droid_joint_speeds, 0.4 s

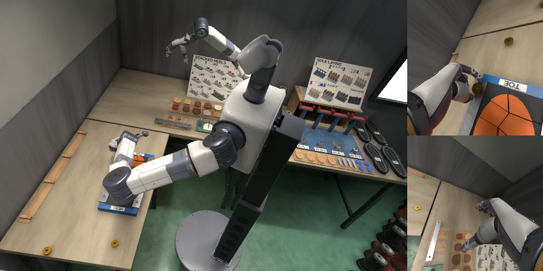R joints 72 62 -43 112 -112 94 -141, 538 -317 432, 0 0 -100, 100 0 0, 96, tips 15 -12 123, 21 106 124, 4 106 125, -13 107 122, -28 104 102. L joints 58 38 -88 92 34 -46 52, 577 113 54, 0 0 -100, -93 37 0, 8, tips -4 -30 124, 33 -61 125, 6 -45 69, -10 -42 62, -22 -41 56. Torso joints 814. Camera -39 786 1066, 22 -70 -68, -89 -43 16

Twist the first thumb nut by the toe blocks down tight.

[0.00, 0.00, 0.00, 0.00, 0.00, 0.00, 0.00, 0.00, 0.000, 0.000, 0.000, 0.000, 0.000, 0.000, 0.000, 0.000, 0.000, 0.000, 0.000, 0.000, 0.000, 0.000, 0.000, 0.00, 0.00, 0.00, 0.00, 0.00, 0.00, 0.00, 0.79, 0.046, 0.015, -0.002, -0.042, -0.013, -0.002, 0.000, 0.000, 0.000, 0.000, 0.000, 0.000, 0.000, 0.000, 0.000, 0.000]
